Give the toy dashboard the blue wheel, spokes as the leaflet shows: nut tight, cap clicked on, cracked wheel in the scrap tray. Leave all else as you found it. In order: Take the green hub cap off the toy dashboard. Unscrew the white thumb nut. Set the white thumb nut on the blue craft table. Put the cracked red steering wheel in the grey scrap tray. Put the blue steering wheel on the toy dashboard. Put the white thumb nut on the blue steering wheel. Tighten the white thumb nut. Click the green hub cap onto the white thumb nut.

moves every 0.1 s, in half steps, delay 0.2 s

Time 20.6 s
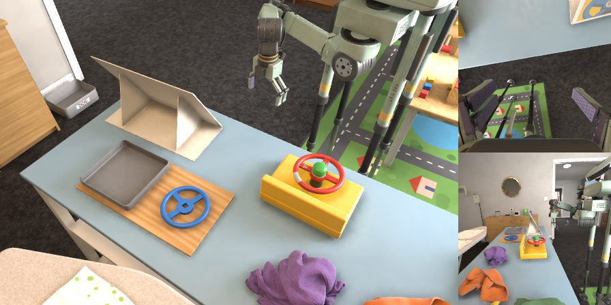C548 R527688494500600500427500568120e541656578

hold
R500494500
R500480500e500480500
R500464500e500464500
R500458500e500458500
R500462500e500462500
R500474500e500472500
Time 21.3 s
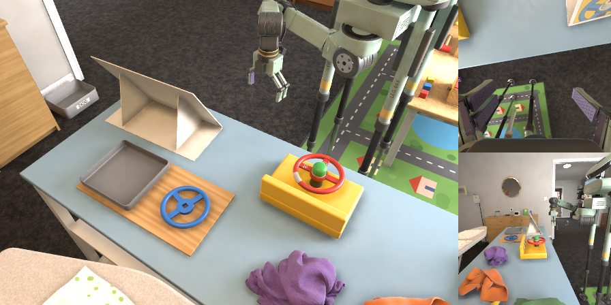C548 R527682494500600500427500568120e541651578

hold
hold
hold
hold
hold
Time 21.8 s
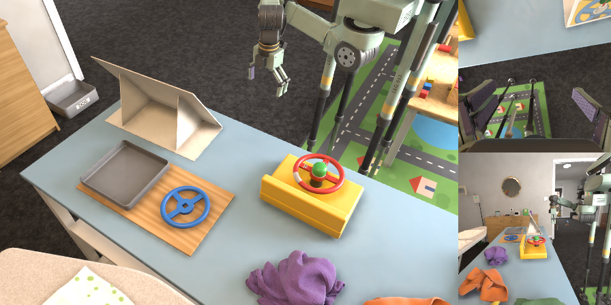C548 R527678494500600500427500568120e541646578

R507500488500514500460e504468497
R515500469500530500460e506436490
R527500444500554500460
R536500424500576500460
R543500407500592500460e466424426
R550500399498600499461
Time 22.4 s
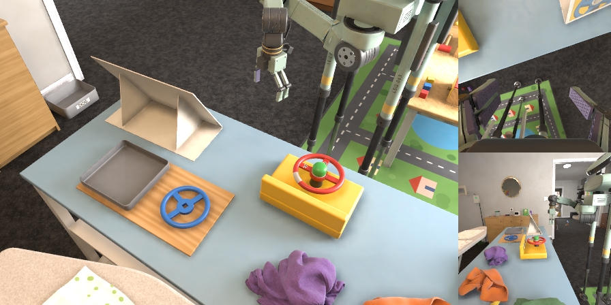C548 R530678487500600500444500583110e541635575

R549500401497598501500e461448407
R545500404497594501500e456472402
R545502404498594499500e451496395
R548500403498596499500e444524384
R548500398497600501500e444540375
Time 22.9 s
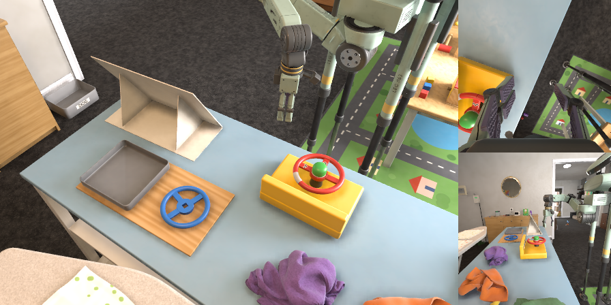C548 R542678462500600501529499596065e531618551

R546500397497602501500e461532373
R546500402498600499500e477524377
R548500406498596499500e489518381
R545500413497588501500e501506395
R536500428499574502500
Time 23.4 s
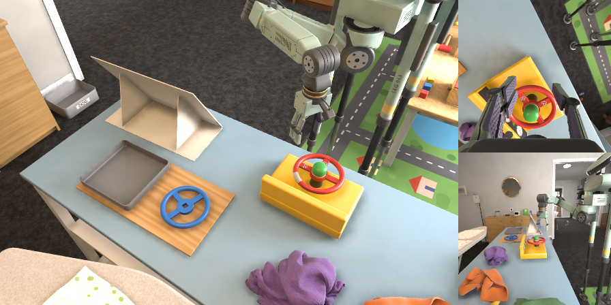C548 R554678435500600501594500534063e519625517

R524498449499552502500e513492445
R516498468498532499500e501514462
R507500483498516499500e496522479
R501500494
hold
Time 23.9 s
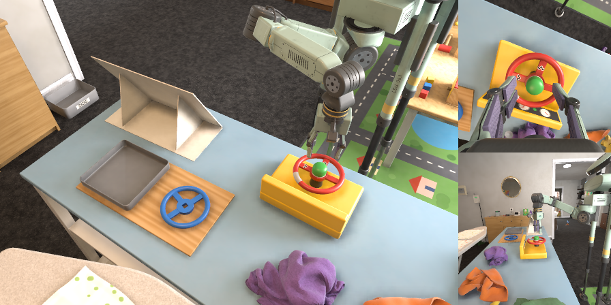C548 R563678418500600501597500476063e521625497

hold
R496514491
R492530482
R493542484
R495550493
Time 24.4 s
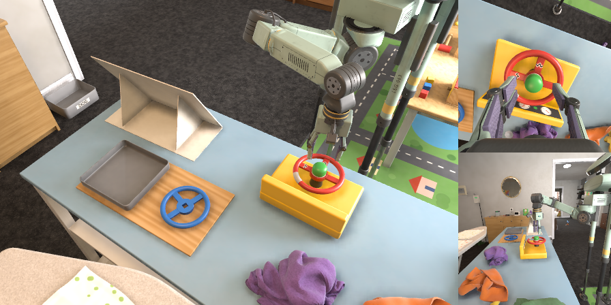C548 R563678417500600500596500473063e520627495

R497542496
R498530499
R500516500
hold
R500500500
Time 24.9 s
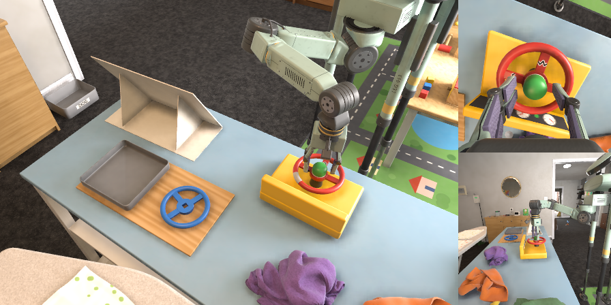C548 R562690414500600500596500474063e519632493

R500500500500502500470
hold
hold
hold
hold
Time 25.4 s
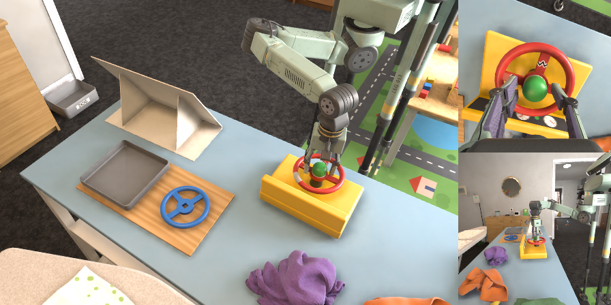C548 R562691414500600500596500473059e519632493

hold
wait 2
R500498500
R498488499500500500490
R498476499
R500462500
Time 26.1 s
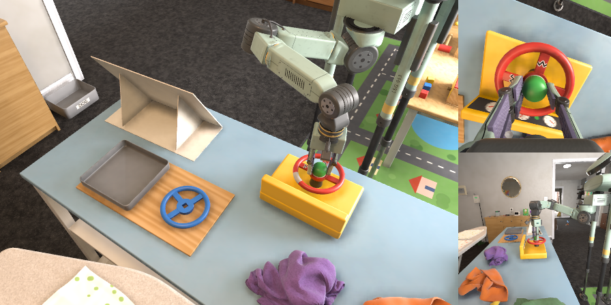C548 R562691414500600500596500473040e519632493

R500458500
R499464502
R500478500
R500490500
hold
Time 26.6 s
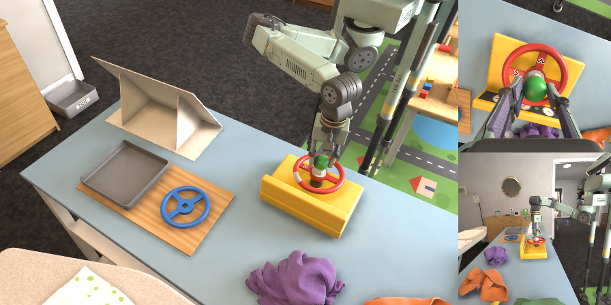C548 R562682414500600500596500473040e520628494

hold
R515500497500510500500
R534502492500522500500
R565504486500542500500e517486461
R589504481500558500500e518500439
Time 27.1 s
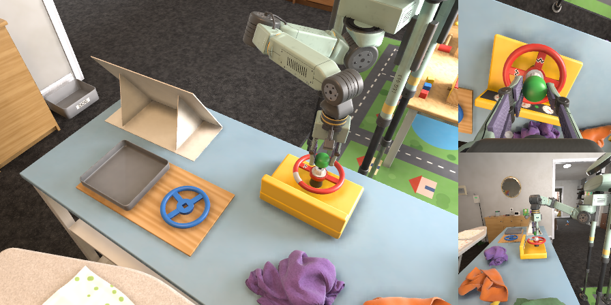C548 R563681414500600500595500470040e521627493

R607506477500570500500e525506422
R611506478498574499500e534508416
R616506478498576499500e543506416
R614508477500576500500e550506416
R609520478500576500500
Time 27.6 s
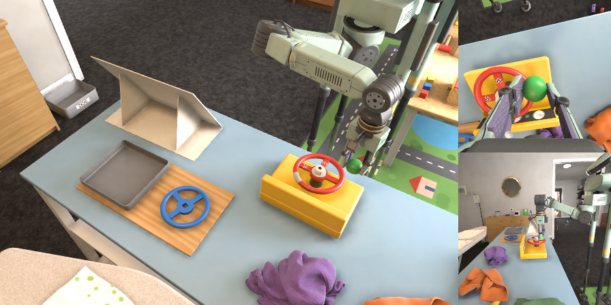C548 R587682408500600500566500425040e527626476

R596536480498568499500e553492434
R568566485499548497500
R537594491499526497500
R513600498499510497500
R502592501498504499500
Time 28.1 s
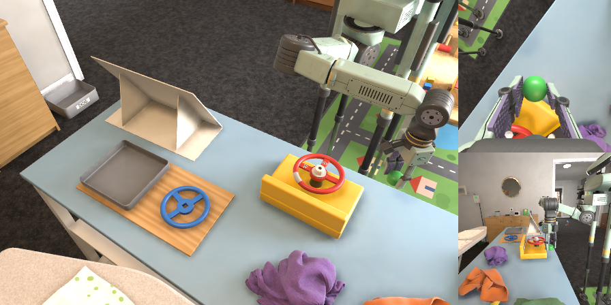C548 R614691403499600501509501400040e541626456

R497572501
R498550499
R500534500
R500524500
R500512500
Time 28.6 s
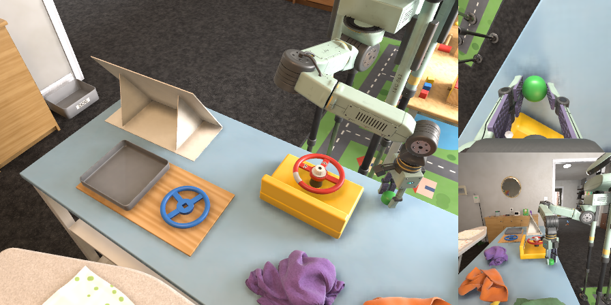C548 R615713403500600500504500400040e541635452

hold
hold
R500500500500500500522
hold
hold
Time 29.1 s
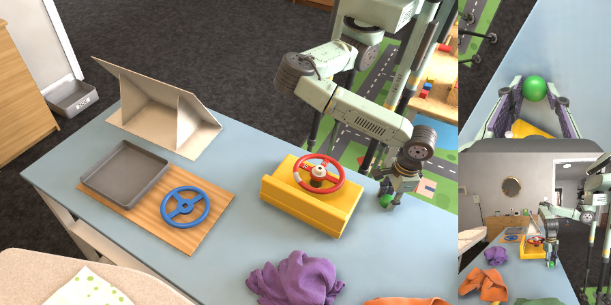C548 R615716403500600500504500400040e541637451

hold
hold
hold
R500498500
R498486499
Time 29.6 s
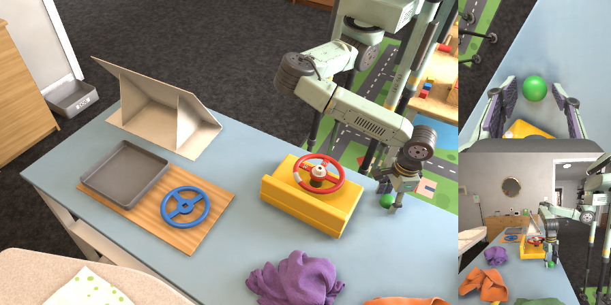C548 R615716403500600500504500400062e541637451

R498468499
R500438500
R500412500e501466514
R497396501
R492392502500502500485
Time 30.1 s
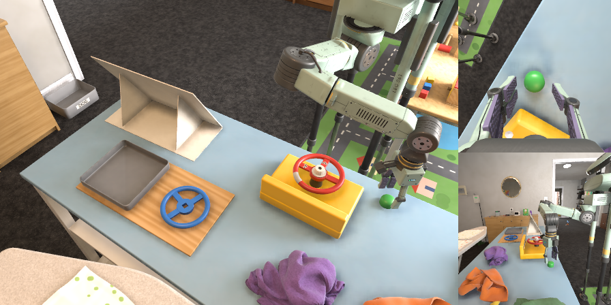C548 R615706403500600500504500400062e541633453

R468406507500512500500e484476528
R440426512502524501500e464502539
R412460517502534501500
R396492522502540501500
R391504523500542500500
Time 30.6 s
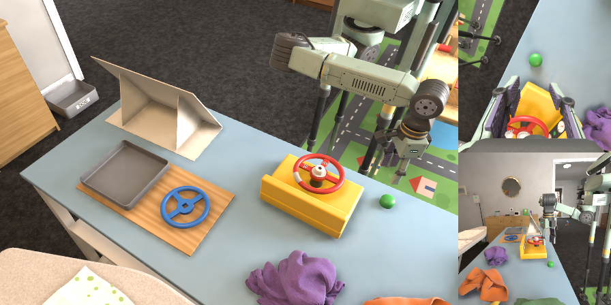C548 R606681404500600499492499400048e537626461

R391508522500542500500e453508579
R390508521502542501500
R394506521502542501500
R410504518502536501500
R429504515500528500500
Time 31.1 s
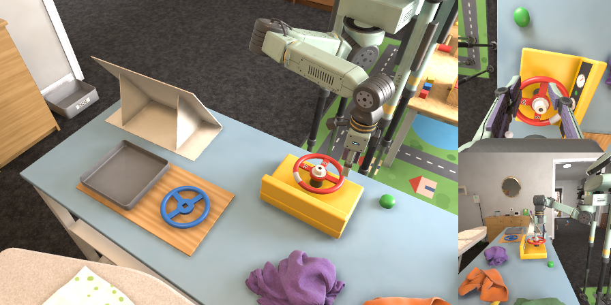C548 R579682410500600500458500409047e524627482

R453504510500518500500
R472502505502510501500
R487500502502506501500
hold
R500500500
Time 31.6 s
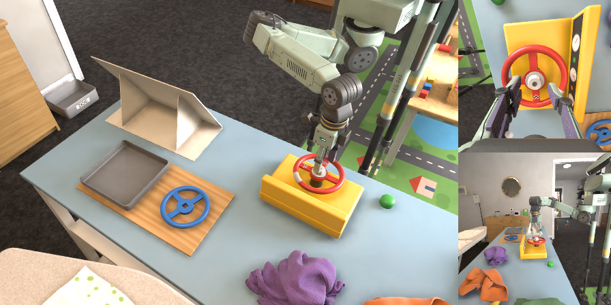C548 R562683414500600500438501422047e521627494

hold
R500502500
R500516500499506502500
R500530500500512500500e496514500
R500532500500510500500
R500528500500504500472
R502514501
